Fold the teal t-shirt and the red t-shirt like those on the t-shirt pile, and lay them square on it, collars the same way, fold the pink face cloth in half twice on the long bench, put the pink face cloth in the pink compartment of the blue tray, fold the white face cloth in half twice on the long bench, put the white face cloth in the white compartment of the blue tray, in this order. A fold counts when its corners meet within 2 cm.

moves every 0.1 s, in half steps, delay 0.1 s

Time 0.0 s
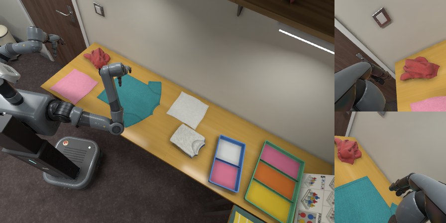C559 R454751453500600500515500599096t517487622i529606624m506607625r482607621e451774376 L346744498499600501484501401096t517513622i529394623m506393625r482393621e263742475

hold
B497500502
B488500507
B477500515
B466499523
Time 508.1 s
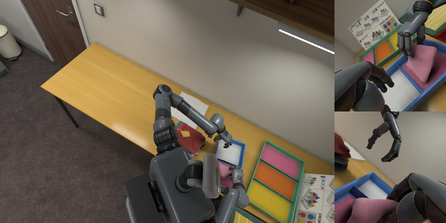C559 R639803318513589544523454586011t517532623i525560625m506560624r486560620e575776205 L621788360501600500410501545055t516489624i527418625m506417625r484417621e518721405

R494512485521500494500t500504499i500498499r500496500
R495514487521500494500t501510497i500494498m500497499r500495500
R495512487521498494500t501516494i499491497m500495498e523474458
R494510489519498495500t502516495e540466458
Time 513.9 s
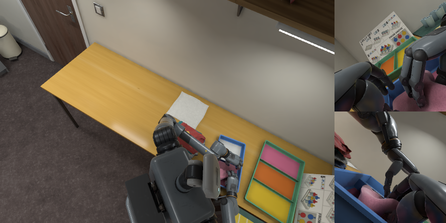C559 R638817316519573566519432571010t517533624i525559625m506559625r487552621e602757191 L647810329532594489412534533040t516482624i526425625m506425624r485425621e529763380

L501512497
L499512498
L500512500
L500508500
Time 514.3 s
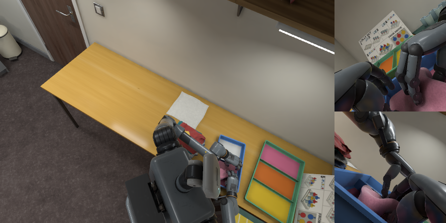C559 R638817316519573566519432571010t517533624i525559625m506559625r487552621e602757191 L647813328533594489412534533040t516482624i526425625m506425624r485425621e529764379

L500506500
L500506500
hold
hold
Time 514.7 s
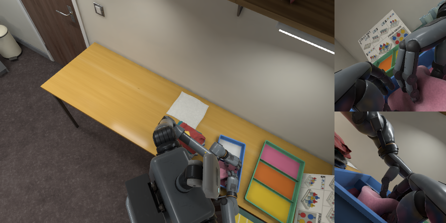C559 R638817316519573566519432571010t517533624i525559625m506559625r487552621e602757191 L647814328533594489412534533040t517481624i526425625m506425624r485425621e529765378

Lt501500500
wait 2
R500498500r500501500 Lt500501500
R500496500t500501499i500500499m500500499r500504500
R500494500498500501500t500498500i500503500m500504500r499509500
R501494502t500500499i500502500m500502500
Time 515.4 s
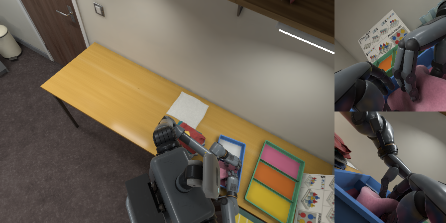C559 R638816316519573565519432571011t517532624i525560625m506560625r487555621e602757191 L647815328532594489412534533040t517481623i526425625m506425624r485425621e529765378

R500494500498500501500t500495500i501506500m500507500r499509500e497500499
R500494500t500498500i500503500m500502500r500504500e508492497
R500492500496498501500t500493500i501506500m500505500r499506500e524480495
R497494499494498502500t500498500i500502500m500501500r500503500e542466497
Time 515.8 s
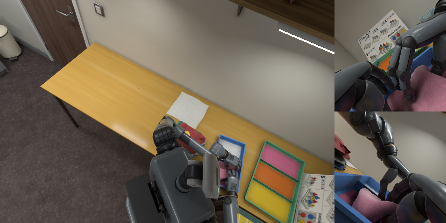C559 R638815316518574564519433572020t517529624i525565625m506565625r486564621e600758191 L647815328532594489412534533040t517481623i526425625m506425624r485425621e529765378

R497492497492500503500t500496500i500504500m500505500r500505500e556450501
R497496492491500503500t500499500i500501500m500502500r500502500e561442503
R498498490489500504500t500497500i500503500m500504500r500504500e558442507
R498498490488500502500t500498500m500501500r500502500
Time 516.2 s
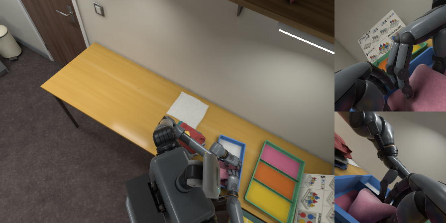C559 R637814315517578560520438576027t517525624i525569625m506569625r485569621e611749191 L647815328532594489412534533040t517481623i526425625m506425624r485425621e529765378

R497496492488500502500t500497500i500503500m500503500r500503500
R498494494489498504500m500501500r500501500
R498492494487498505500t500498500i500502500m500502500r500502500
R497492492487500505500
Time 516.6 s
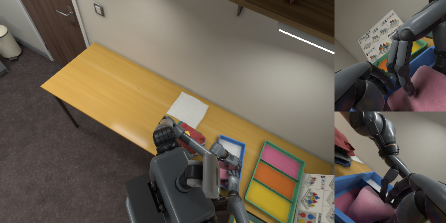C559 R637813313515583553522445580033t517522624i526572625m506571625r485572621e620738193 L647815328532594489412534533040t517481623i526425625m506425624r485425621e529765378

R499494492486500503500t500499500i500501500m500502500
R497494492488500502500
R497492491489500504500
R497492491491500503500
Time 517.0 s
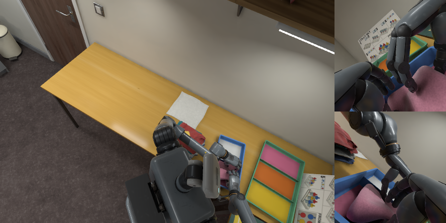C559 R636812311513588545523453585035t516521624i526573625m506573625r485573621e627728197 L647815328532594489412534533040t517481623i526425625m506425624r485425621e529765378

R497490491492498503500e518460515
R495490491492498503500
R497488492492500503500
R497488492492500501500e516458515
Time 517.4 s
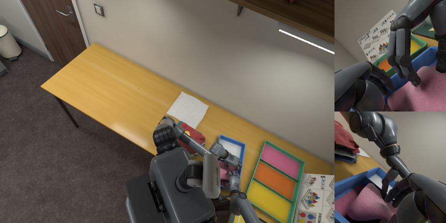C559 R635810309511591540523458588035t516521624i526573625m506573625r485573621e631720199 L647815328532594489412534533040t517481623i526425625m506425624r485425621e529765378

R498482494492500501500e518450521
R497474497491500503500e517444524
R497468497491500503500e519430535
R497468497491500503500e519416546 Lt500501501
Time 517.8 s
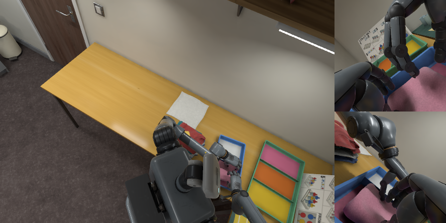C559 R635805307510593535524464590035t516521624i526573625m506573625r485573621e634710203 L647815328532594489412534533040t517481623i526425625m506425624r485425621e529765378

R501474496492500503500e513426542
R501482497494500500500e507450536
R501492497496500499500
hold
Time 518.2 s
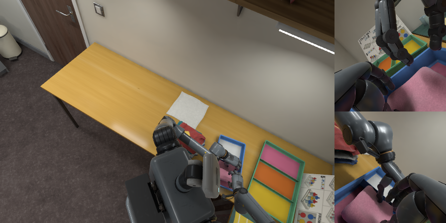C559 R635800306509595530525469592035t516521624i526573625m506573625r485573621e637696211 L647815328533594489412534533040t517481624i526425625m506425624r485425621e529765378

hold
Lt500502499
hold
R502500499 L500502500
R505498496498498501500e500488506 L497502497
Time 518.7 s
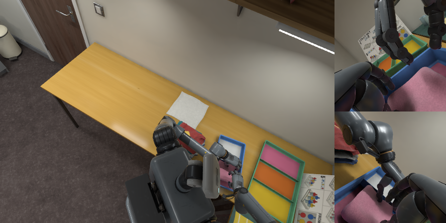C559 R635800306509595530525469592035t516521624i526573625m506573625r485573621e637695212 L647815328532594489412534533040t517482623i526425625m506425624r485425621e529765378

R510496492498496501500e499480503 L493502494
R514492491498496501500e497480503 L492500490
R515494488496494501500e496480501 L490500491
R517492489496492501500e496480501 L490500489
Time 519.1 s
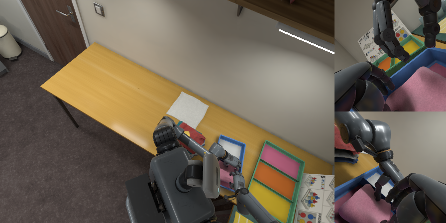C559 R636800305508596529523470593035t516521624i526573625m506573625r485573621e636692213 L646815327532594489412534533040t517482623i526425625m506425624r485425621e528765378

R519494487496492501500 L490502489
R520494484494492502500 L490502491t500501501
R520494484494492500500 L493502494
R523492487496490499500e495484498 L497502497
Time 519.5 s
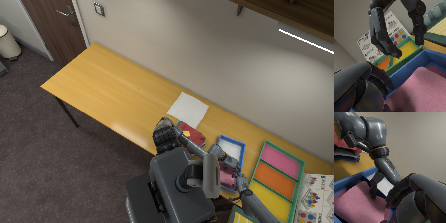C559 R640798302505596526518474595035t516521624i526573625m506573625r485573621e635688212 L644815325533594489412534533040t517482623i526425625m506425624r485425621e526766377

R528494490494488500500e497490497 L497502499
R531496493494486502500e498498494
R536496500494482502500 L498494501
R539496503494480500500 L498486501
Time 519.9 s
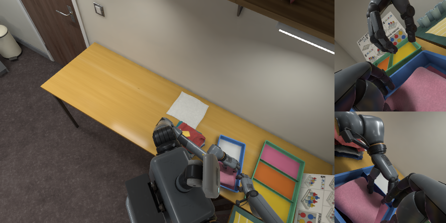C559 R646797299503597522509477597035t516521624i526573625m506573625r485573621e635686211 L643815324533594489412534533040t516481624i526425625m506425624r485425621e526766376

R541494508493478498500 L496474501t501502500
R543494512491476499500 L495466504
R540494515491476499500 L494466507t500500499
R537496519494478500500 L492470507t500499500
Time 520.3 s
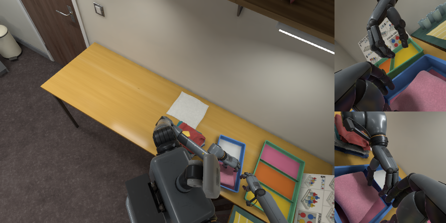C559 R655796301499599517493483598035t516521624i526573625m506573625r485573621e635693208 L642810325533594489412534533041t517483624i526425625m506425624r485425621e525765378

R534498524496478499500 L486476514501500502500
R535502526495478498500e514526538 L482482526502500506500m500499500
R533504531493478498500 L480484539503500509500
R532502535493478498500 L481484552504500511500t500501500i500499500r500499500
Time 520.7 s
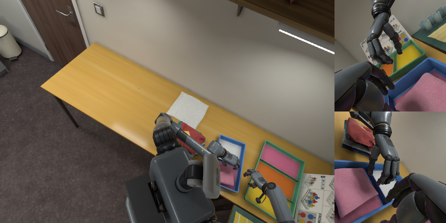C559 R662796305498599512476488596035t516521624i526573625m506573625r485573621e638700213 L639805328531595490411533533041t517482624i526425625m506425624r485425621e523761383

R533504537495480498500 L478486561505500513500e496438553
R530504536497482497500 L477486560505500513500
R517504524497488499500 L486490537503500509500
Re499522504
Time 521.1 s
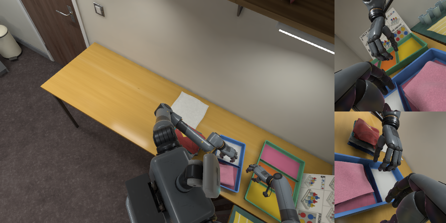C559 R669797313497600507461492592035t516521624i526573625m506573625r485573621e640707225 L634802340522597493409524534042t517483624i526424625m506424624r485424621e522749393

R503500501499498498500e497522491 L499498503501500502500t500501500m500499500r500499500
R510502509499494498500e500526513 L492494520502500506500
R520504525497488497500 L485492542503500509500
R520508537495484498500 L484494544502500510500
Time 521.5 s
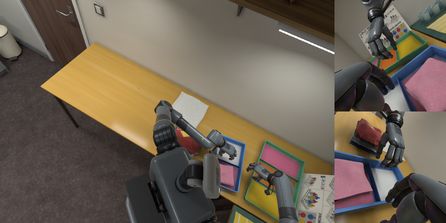C559 R671797314498600506457493590035t516521624i526573625m506573625r485573621e640711227 L633801343519598494408520534043t517483624i526424625m506423625r485423621e522746395

R517506545497482497500 L489494534503500508500
R511508541497482499500 L493496515
R510506539497484497500 L497498503501500502500
R508506540497484497500
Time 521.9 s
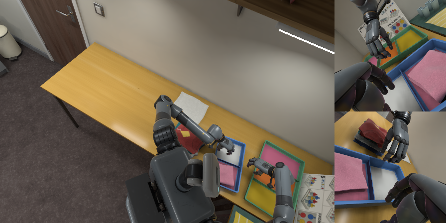C559 R674799323498600503446496584035t516521624i526573625m506573625r485573621e639717240 L630800351514599496407515535043t517483624i526424625m506423625r485423621e521739399

R507508542497484497500
R506506540497486497500
R502504535499488496500
R499496532501490497500e461518568
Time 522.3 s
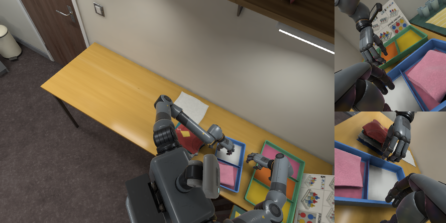C559 R676800331500600501437499577035t516521624i526573625m506573625r485573621e634721258 L630800351514599496407514535043t517483624i526424625m506423625r485423621e521739399

R499494522501492497500e465530543
R500506500497498499500e476534522
R505510490e488522507
R504506494498502501500e494508500
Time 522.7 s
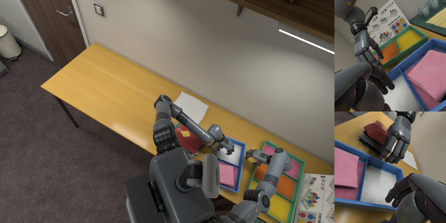C559 R676800336501600501432500574035t516521624i526573625m506573625r485573621e628727269 L630800351514599496407514535043t517483624i526424625m506423625r485423621e521739399

Re498500501
Re500496500
Re499496498
Re497500499
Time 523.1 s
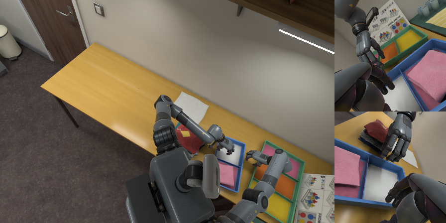C559 R676801335500600500433500574035t516521624i526573625m506573625r485573621e627728269 L630800351514599496407514535043t517483624i526424625m506423625r485423621e521739399

Re497500499
Re497500499
Re497500499
Re497500499
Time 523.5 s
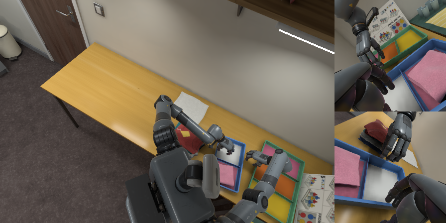C559 R676801335501600500433500574035t516521624i526573625m506573625r485573621e627728269 L630800351514599496407514535043t517483624i526424625m506423625r485423621e521739399

Re497500499
Re499498498
hold
R498498501503504501500 L494496502
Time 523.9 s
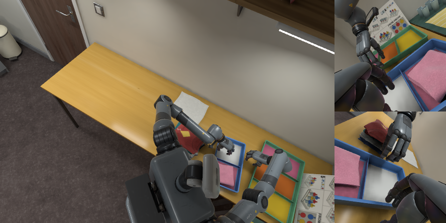C559 R676801335500600500433500574035t516521624i526573625m506573625r485573621e627728269 L630800351514599496407514535043t517483624i526424625m506423625r485423621e521739399

R489498498503508503500i500499500m500499500r500499500 L485492506t500499500r500501500
R474500493507516506500 L478488510i500501500m500501500
R462500488509522507500t500501500 L471484515t500498500i500502500m500503500r500502500
R453500487510526509500i500499500m500499500r500499500 L466480517t500494499m500501500r500502500
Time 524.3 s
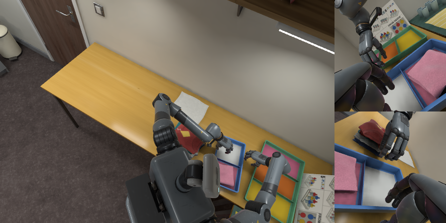C559 R672801335498600503440496580035t516521624i526572625m506573625r485572621e631734257 L627798353514599496407514535042t517483624i526424625m506423625r485424621e518737400

R445498490512530510500r500499500 L465478519t500498500m500502500
R443498491515532512500t501504499i500497499m500498499r500499500 L465478519t500495499i500502500r500502500
R443500491517532511500t500501500i500499500r500499500 L468482516t501491498i500505499m500503499
R450500491516530509500t500504499i500497499m500498499 L479484512t500499500i500501500m500501500
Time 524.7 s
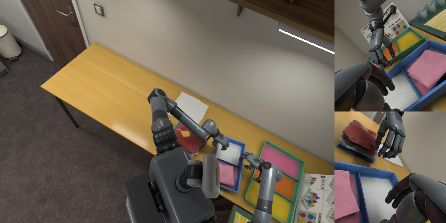C559 R661801332493599513460485590030t517524623i526570624m506571625r485571621e630745234 L619793356514599496407514535035t517478623i526427624m506426624r485426621e511729402

R454498491515528507500t500500501i500500501m500499500r500499500 L488488509t500504500
R457500492515526507500t500503500i500498500 L494494507t499506501
R457504494513526506500t500499500i500501500
R457506494515528505500t500499500 L500498500
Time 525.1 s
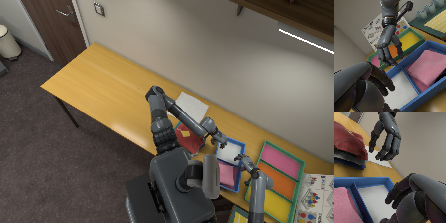C559 R651800331492596526481473594027t517525623i525569625m506570624r485570621e623752219 L617791358514599496407514535036t517479623i526427624m506427624r485427621e508723403

R456508495517528505500i500501500
R457510494516528503500
R459510498515528501500i500501500r500499500
R464512500513524502500i500499500m500499500
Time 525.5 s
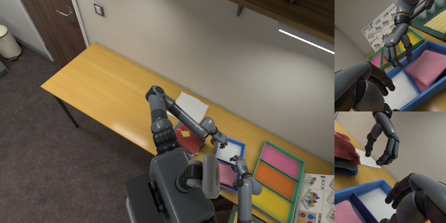C559 R642802330496593538502462593029t517524623i526570625m506570624r485570621e613759209 L617791358514599496407514535036t517480623i526427624m506427624r485427621e508723403

R470514500511520500500
R479516501508516499500t500501500i500499500
R487514500506510500500
R494516500
